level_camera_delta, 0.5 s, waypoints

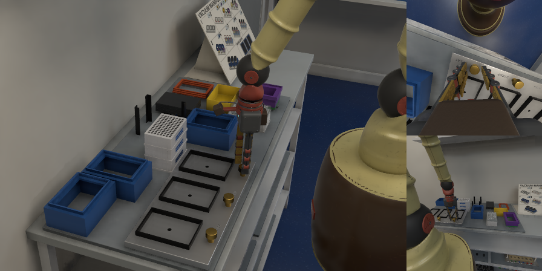R 137 817 1162, -1 100 0, 6 0 -100, 39. Base. Camera 1752, 2 53 85, 100 -3 0

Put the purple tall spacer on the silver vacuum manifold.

R509453542501470500540 B500500500
